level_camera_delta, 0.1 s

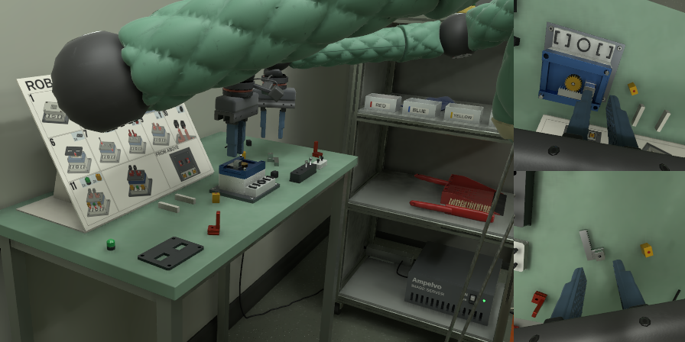R 54 345 1360, 0 100 0, -100 0 1, 34. L -34 320 1102, -1 100 1, -45 0 -89, 19. Base. Camera 1224, 1 32 95, 100 -4 0

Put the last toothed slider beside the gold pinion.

R500522499500500500500 L486493457500482500500 B500500500
